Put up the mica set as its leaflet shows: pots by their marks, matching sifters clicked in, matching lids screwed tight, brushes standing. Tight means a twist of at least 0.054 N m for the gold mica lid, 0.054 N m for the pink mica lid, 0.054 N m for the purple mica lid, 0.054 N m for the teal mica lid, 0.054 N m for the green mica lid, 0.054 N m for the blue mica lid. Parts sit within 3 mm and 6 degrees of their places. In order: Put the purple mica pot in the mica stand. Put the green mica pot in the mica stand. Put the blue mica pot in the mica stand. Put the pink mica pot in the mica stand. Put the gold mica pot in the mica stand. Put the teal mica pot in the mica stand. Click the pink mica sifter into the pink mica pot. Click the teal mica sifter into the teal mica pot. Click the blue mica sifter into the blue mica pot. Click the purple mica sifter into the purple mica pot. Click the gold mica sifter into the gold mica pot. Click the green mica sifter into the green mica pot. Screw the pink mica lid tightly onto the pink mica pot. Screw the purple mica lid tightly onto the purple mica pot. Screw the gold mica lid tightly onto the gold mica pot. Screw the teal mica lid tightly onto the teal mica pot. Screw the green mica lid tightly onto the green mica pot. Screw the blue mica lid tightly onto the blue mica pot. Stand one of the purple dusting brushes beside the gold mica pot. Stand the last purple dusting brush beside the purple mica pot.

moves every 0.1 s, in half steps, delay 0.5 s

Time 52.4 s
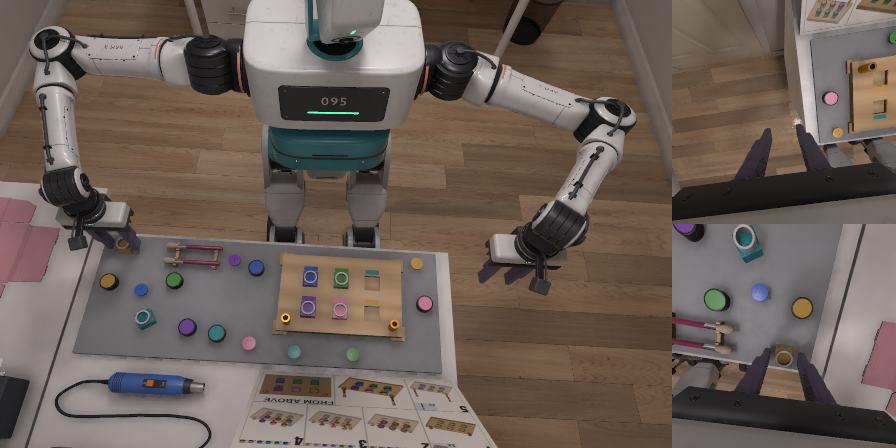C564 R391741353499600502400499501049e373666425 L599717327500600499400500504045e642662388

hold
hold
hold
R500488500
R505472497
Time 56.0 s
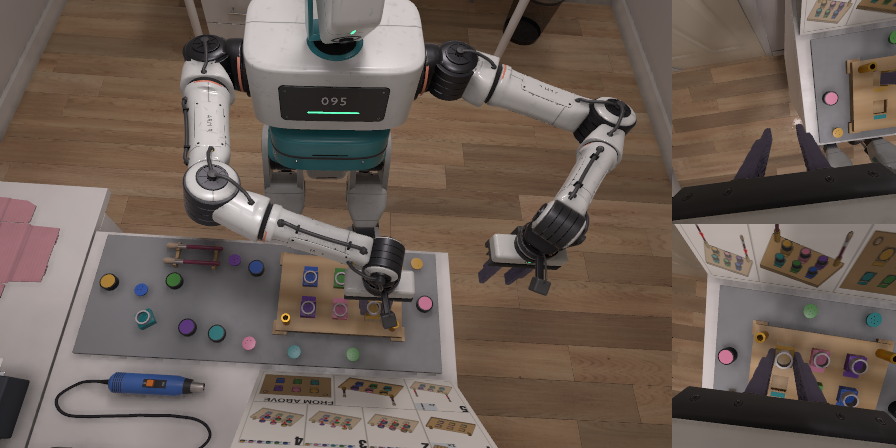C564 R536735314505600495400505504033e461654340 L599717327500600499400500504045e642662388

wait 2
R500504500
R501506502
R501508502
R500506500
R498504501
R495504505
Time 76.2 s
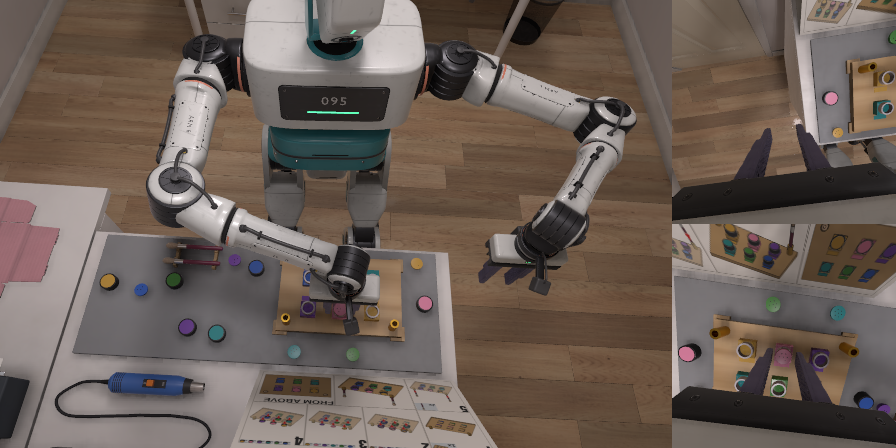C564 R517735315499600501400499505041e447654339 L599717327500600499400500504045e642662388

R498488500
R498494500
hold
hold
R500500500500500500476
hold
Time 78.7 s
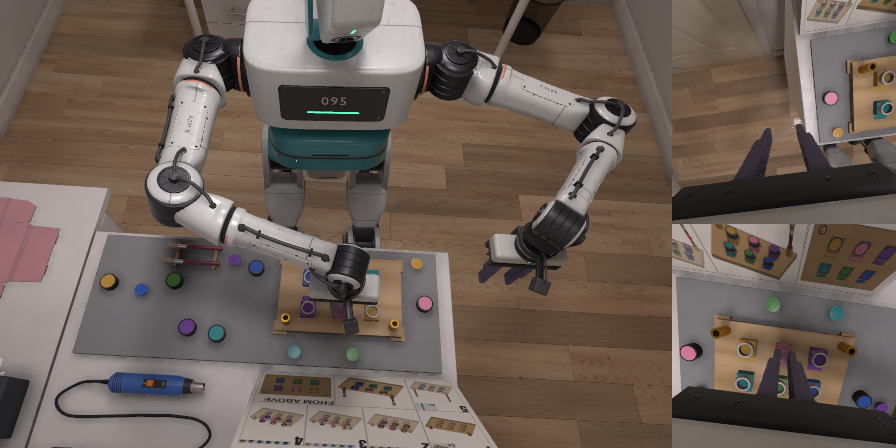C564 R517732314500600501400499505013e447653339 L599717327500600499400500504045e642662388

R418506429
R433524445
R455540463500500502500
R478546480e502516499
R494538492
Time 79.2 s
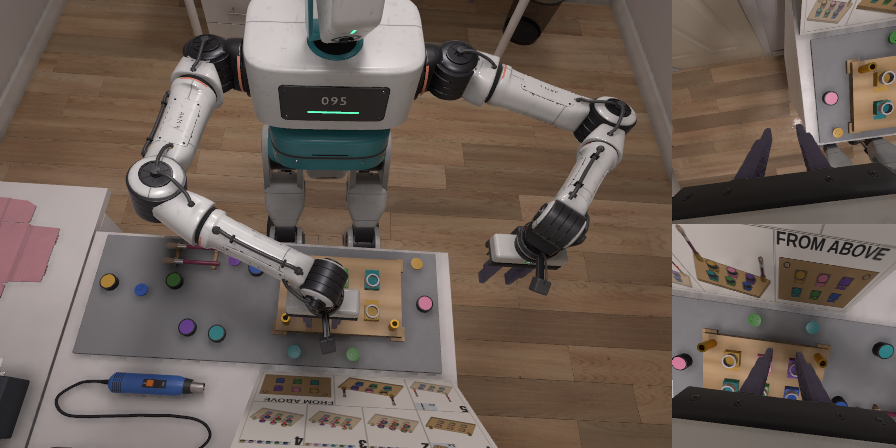C564 R505729304500600501400500505041e441651340 L599717327500600499400500504045e642662388

R500522500
R502510500
hold
hold
hold
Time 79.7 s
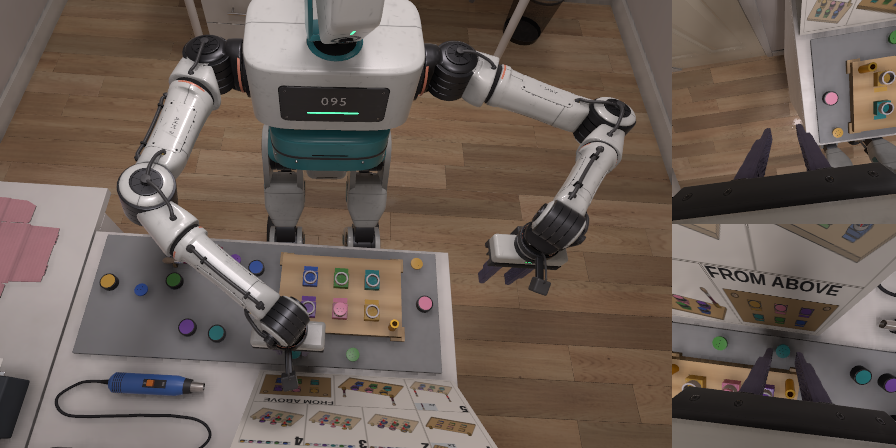C564 R492738293499600502400499505041e435657340 L599718327500600499400500504045e642662388

R502502499500500500497
R502506499500500500496
R502514499500500500509
R500518500
R500516500500500500497
R500510500
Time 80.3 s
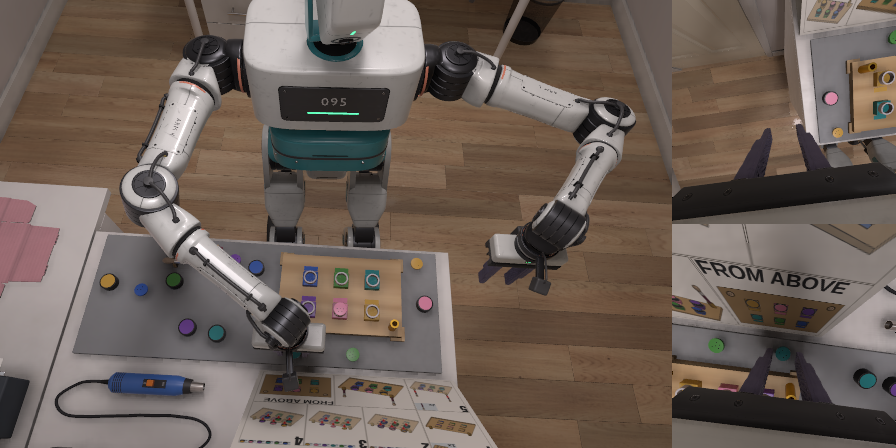C564 R492740293499600501400499505041e436658340 L599717327500600499400500504045e642662388

R502504500500500500497
hold
R500500500500500500497
R500500500500500500497
hold
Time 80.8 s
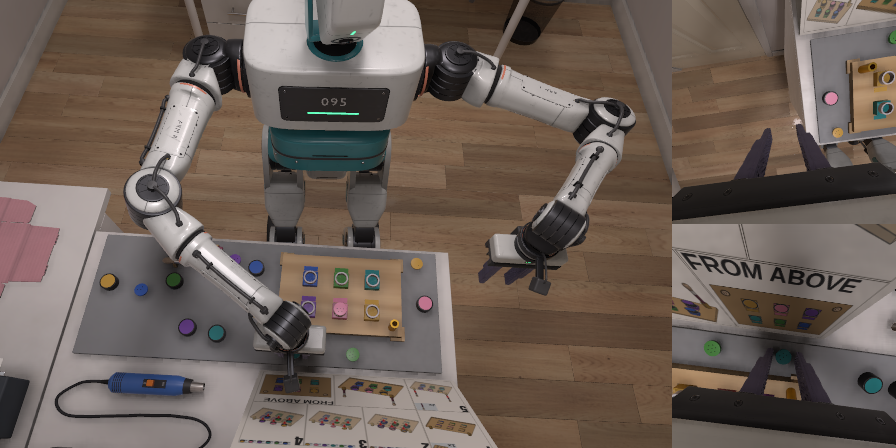C564 R492743293499600501400499505040e437660340 L599717327500600499400500504045e642662388

R500500500500500500497
hold
hold
R500500500500500500497
R500500500500500500497
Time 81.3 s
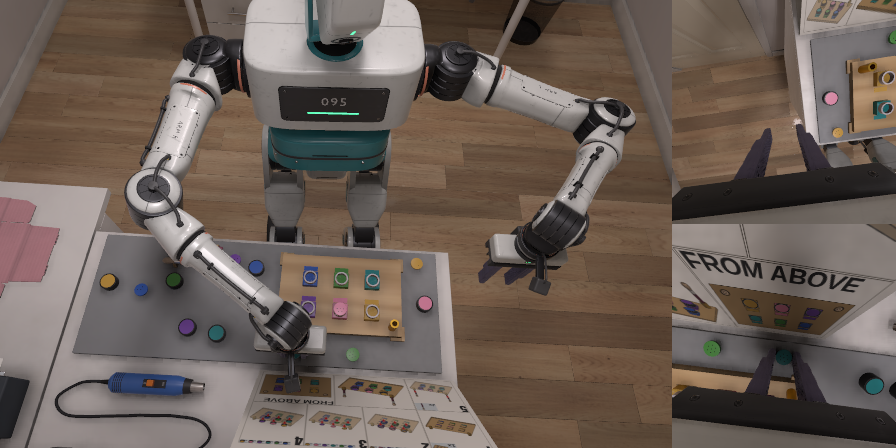C564 R493744293499600501400499505031e437660340 L599717327500600499400500504045e642662388

hold
hold
hold
R500488500500500500490
R503474503500500500490
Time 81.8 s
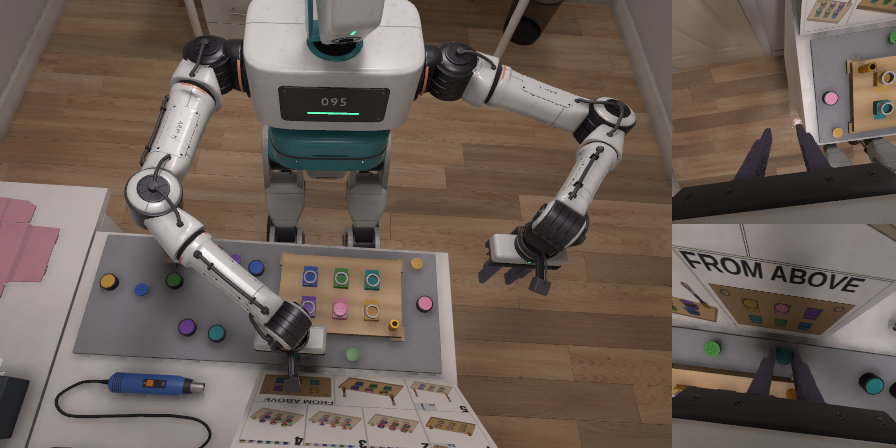C564 R493744293499600501400499505031e437660340 L599717327500600499400500504045e642662388

R517450516500500500490
R535432533
R560440551
R580464568e535470498
R590486579e544478498
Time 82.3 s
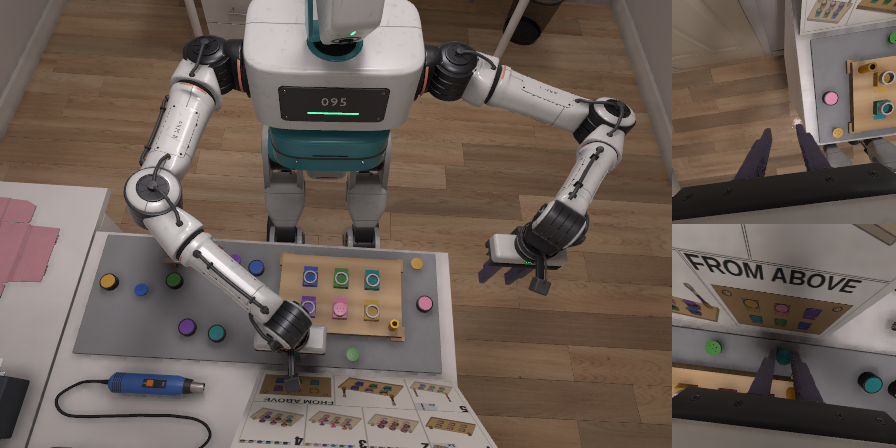C564 R493741293499600501400499505027e437659340 L599717327500600499400500504045e642662388

R593496584e552490498
R597502587500500498500e562496498
R597504587
R586506578
R570506562
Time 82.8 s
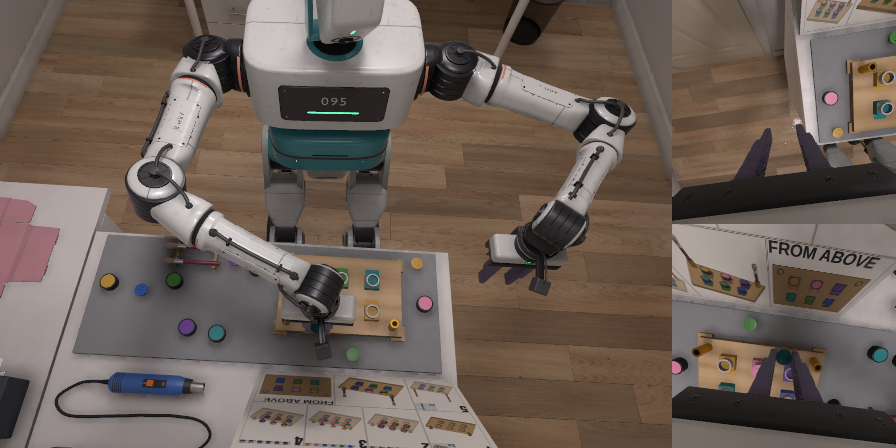C564 R510729308498600501400498505027e443651339 L599717327500600499400500504045e642662388

R542508539
R520510521
R504512507
R500512500
R499508498
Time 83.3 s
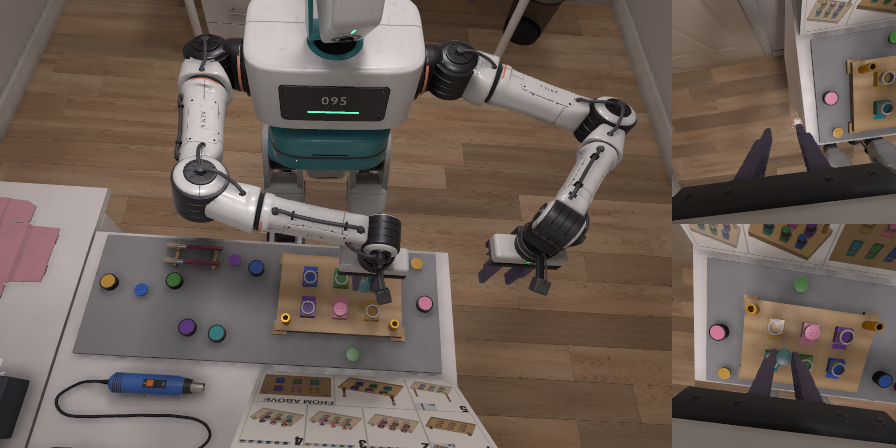C564 R532730328499600501400499505027e458650340 L599717327500600499400500504045e642662388

hold
hold
R500500500
hold
hold
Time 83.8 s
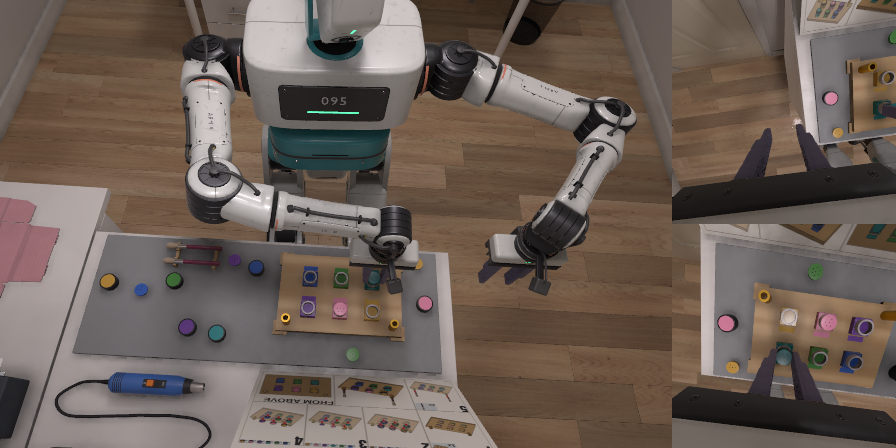C564 R536733332499600501400499505027e463652340 L599717327500600499400500504045e642662388

R502504500
R502506500
R500508500
R500510500
R500512500
R500510500500500500515
R500504500500500500510
hold
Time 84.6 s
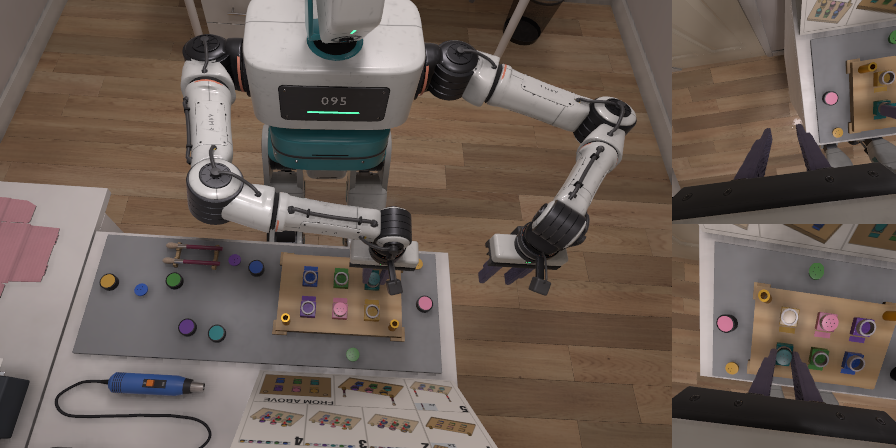C564 R536734332499600501400499505027e463653340 L599717327500600499400500504045e642662388

hold
hold
R500492500
R498484500
R498484500
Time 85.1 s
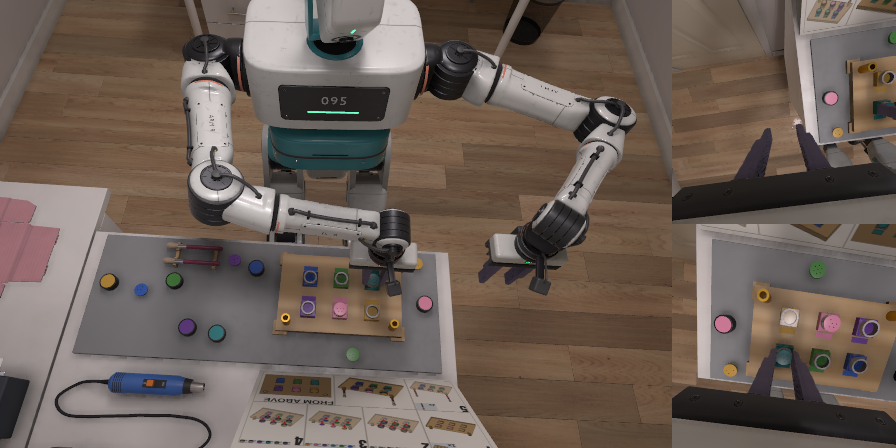C564 R536735332499600501400499505042e463654340 L599717327500600499400500504045e642662388

R500492500
hold
R502498500500500500476
hold
hold
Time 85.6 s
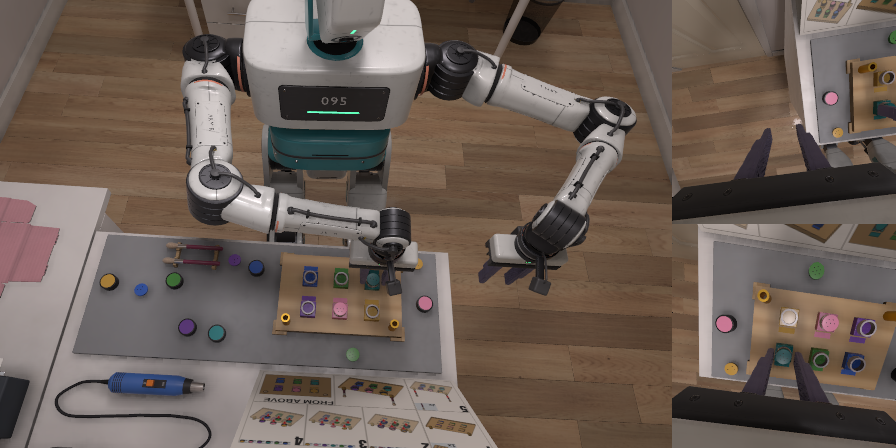C564 R536733332499600501400499505037e463653340 L599717327500600499400500504045e642662388

hold
hold
hold
R500502500e504494501
R498506500
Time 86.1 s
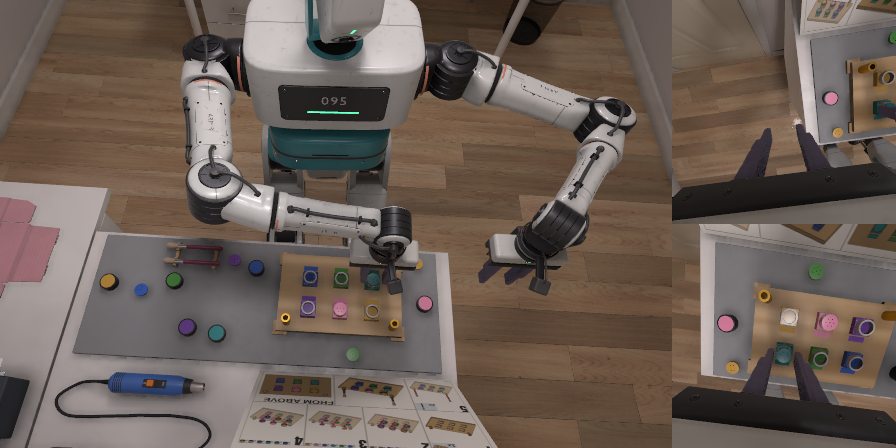C564 R536733332499600501400499505031e463653340 L599717327500600499400500504045e642662388

R499510498
R500512500
R500508500
R500506500
hold
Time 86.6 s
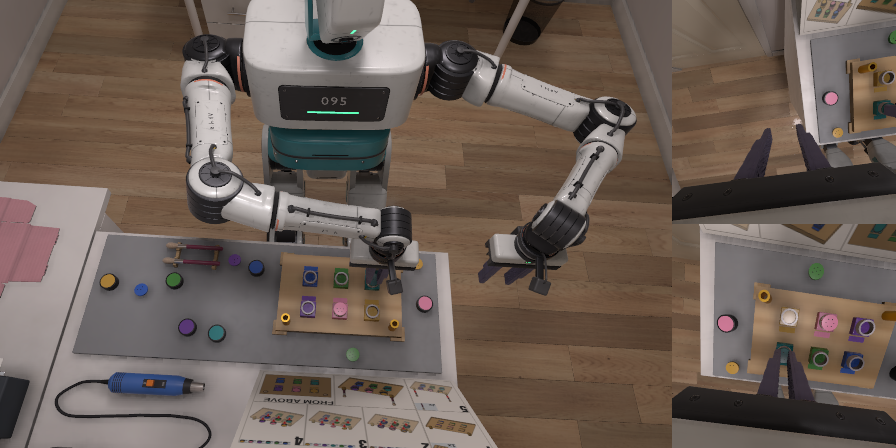C564 R536733332499600501400499505013e463652340 L599717327500600499400500504045e642662388

hold
R500494500
R500484500500500500528
R490474500
R471472499
R440480500
R411492502e412482498
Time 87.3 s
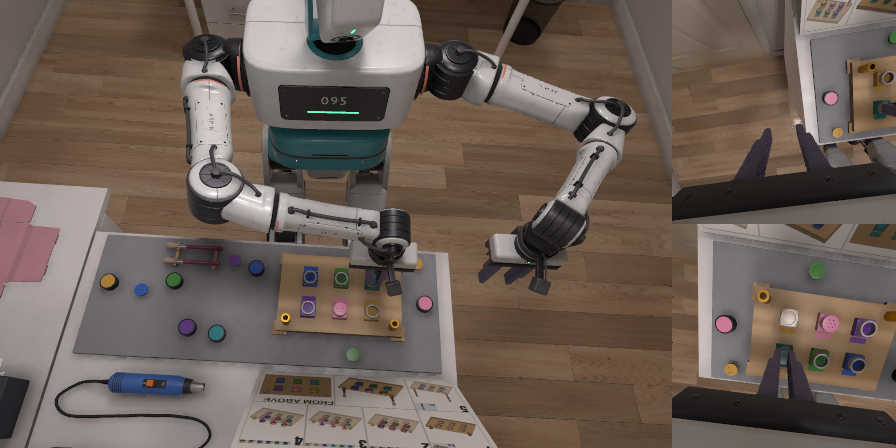C564 R536734331499600501400499505013e463653340 L599717327500600499400500504045e642662388

R388500502
R377502500
R369504498
R366502495e379494535
R366498495
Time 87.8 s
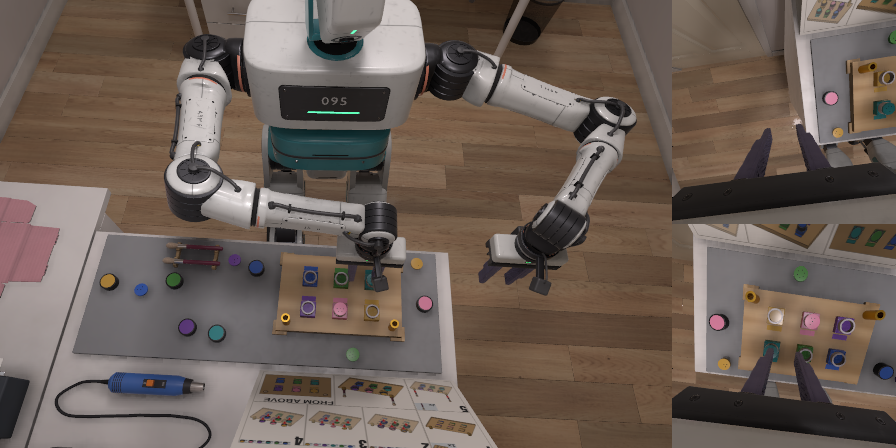C564 R524729331500600501400500505041e450648339 L599717327500600499400500504045e642662388

R366496493
R364498492
R364502492e402504574
R368502495
R369500498
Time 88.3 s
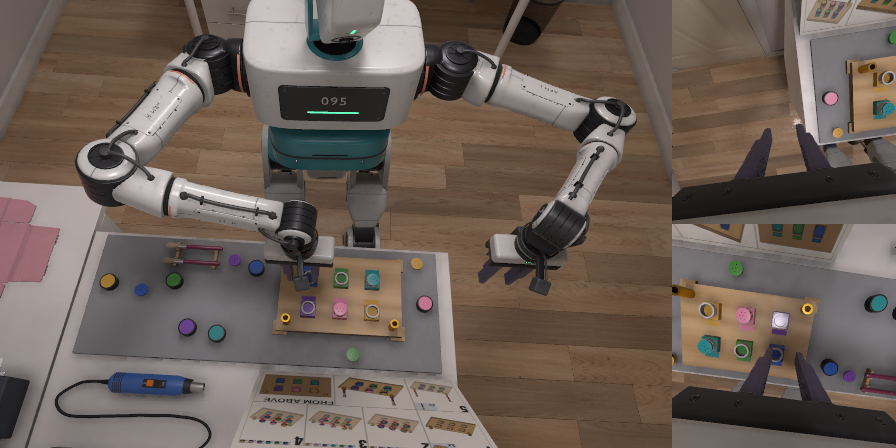C564 R493729331500600501400500505041e423648345 L599717327500600499400500504045e642662388

R370502494
R372504486
R374502487
R372498492e465510570
R374502493
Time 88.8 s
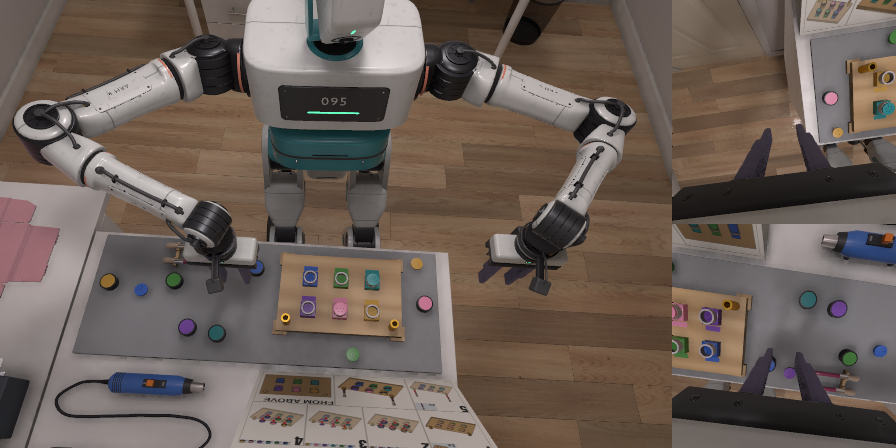C564 R457729330500600501400500505041e394649364 L599717327500600499400500504045e642662388

R383512493
R409532495
R441546496
R471546499
R492534500
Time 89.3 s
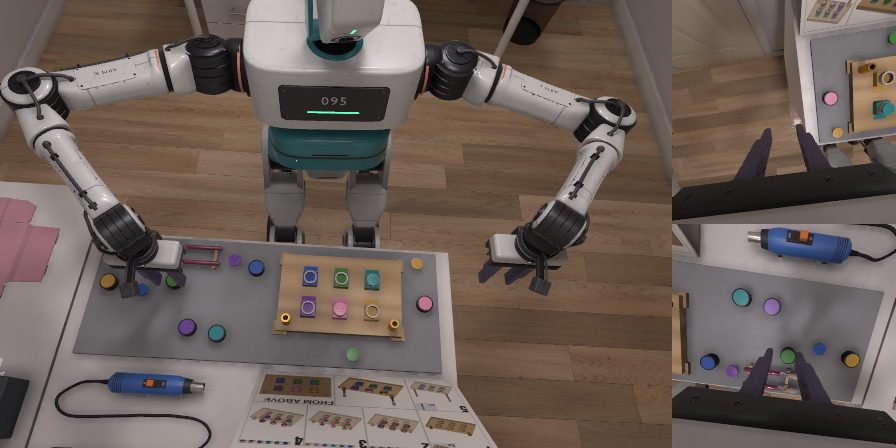C564 R418729327500600501400500505041e377655390 L599717327500600499400500504045e642662388

R500518500
hold
R500502500
hold
R500500500
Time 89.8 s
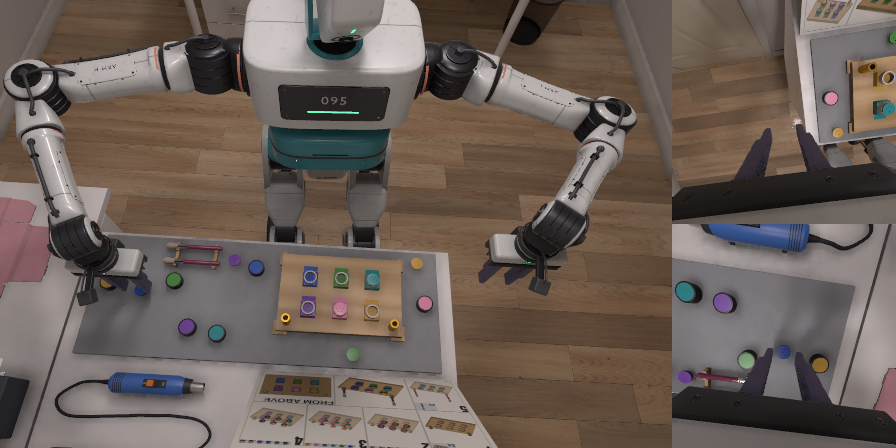C564 R404738327500600501400500505041e375658395 L599717327500600499400500504045e642662388

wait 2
R502502500500500500497
R504506501500500500496
R504512501500500500509
R502514500500500500497
R500512502500500500497
R500508502
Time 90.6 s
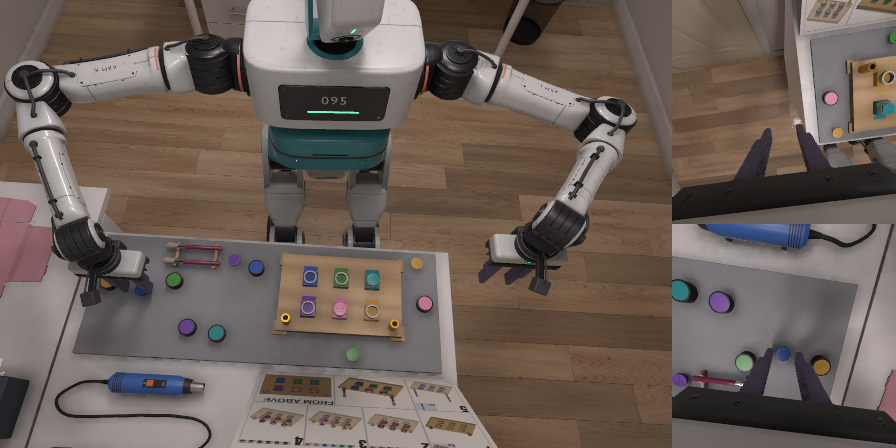C564 R404740327499600501400499505041e375659394 L599717327500600499400500504045e642662388

R500504500
R500502500500500500497
hold
R500500500500500500497
hold
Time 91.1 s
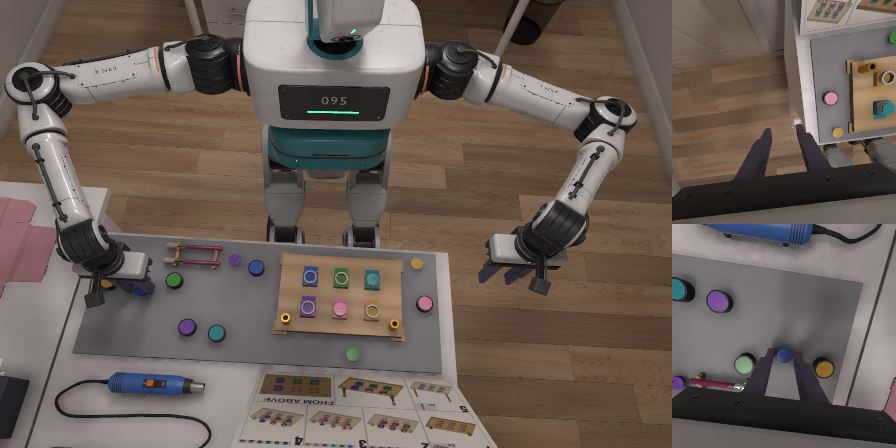C564 R405742327499600501400499505037e375659394 L599717327500600499400500504045e642662388

hold
R502488499500500500490
R506474499500500500490
R520452501500500500490
R542438504500500500490
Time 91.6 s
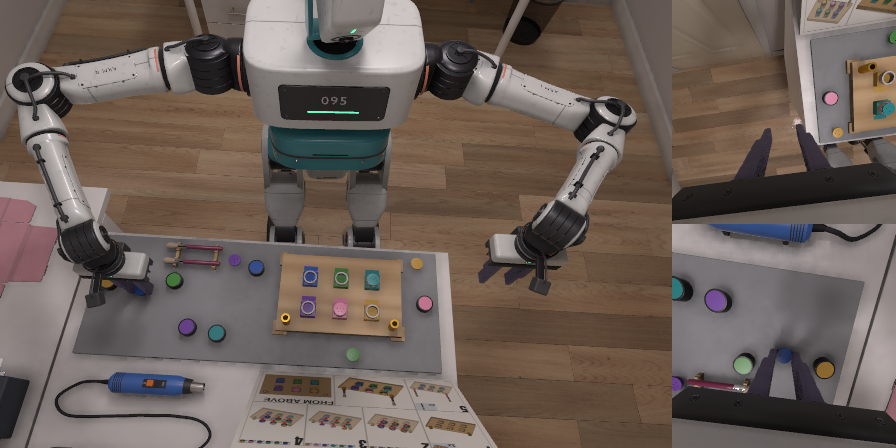C564 R405743327499600501400499505029e375659394 L599717327500600499400500504045e642662388

R579448506500500500490e510478474
R609470507
R623486509502500500500
R631496510
R636502508e549480415
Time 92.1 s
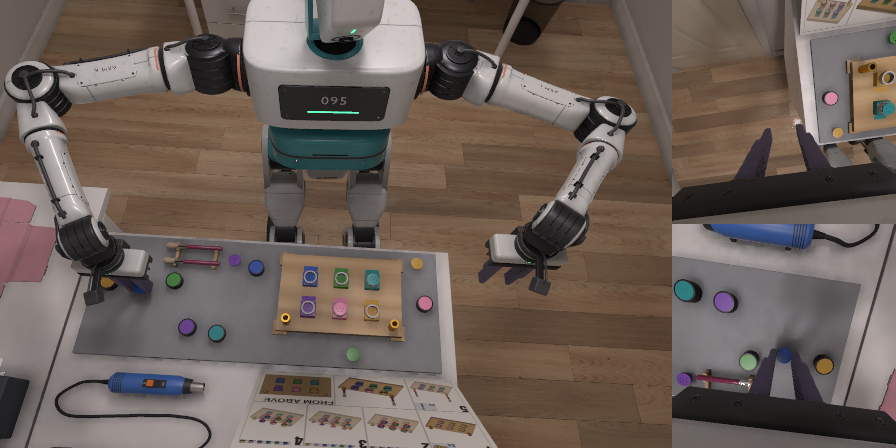C564 R407737327499600501400499505027e375658394 L599717327500600499400500504045e642662388

R638506508e560480411
R634504509e570482414
R629502512
R627502512
R627502512
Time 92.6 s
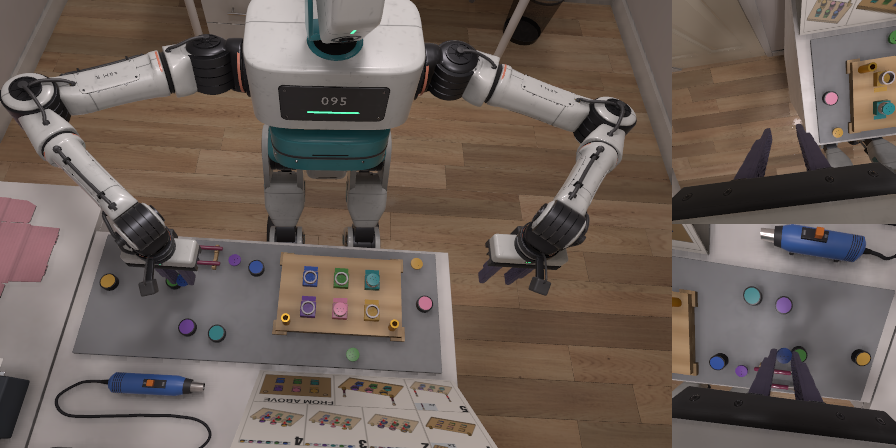C564 R439729329498600501400498505027e385652375 L599717327500600499400500504045e642662388

R626500513e603492436
R620496512e603488448
R597496508
R567498504
R535504500
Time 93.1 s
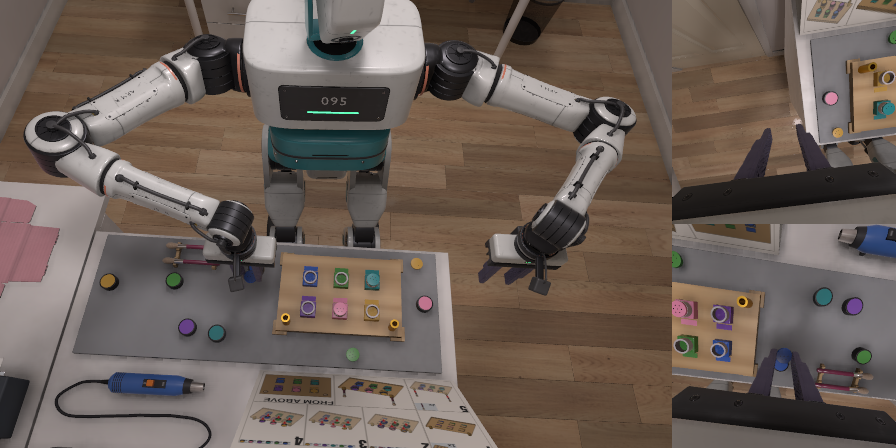C564 R471730332498600501400498505027e402649356 L599717327500600499400500504045e642662388

R513510499
R500510498
R499506498
hold
R500502500
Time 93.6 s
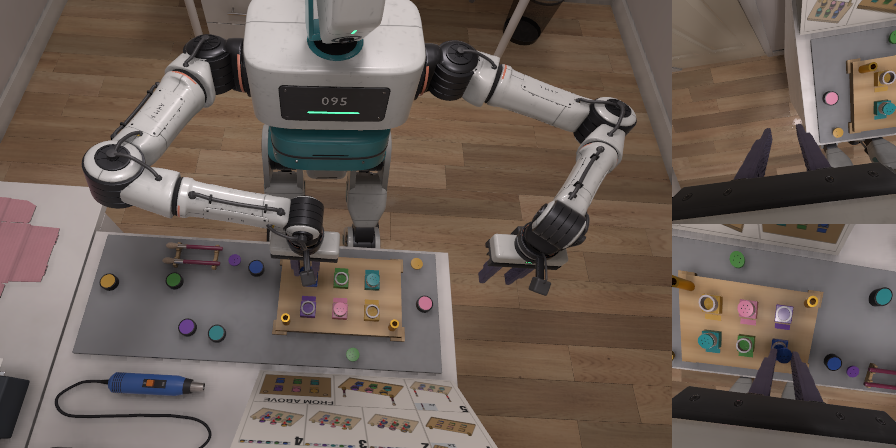C564 R500730334499600502400499505027e428648343 L599717327500600499400500504045e642662388

hold
hold
hold
R498502500
R496506499
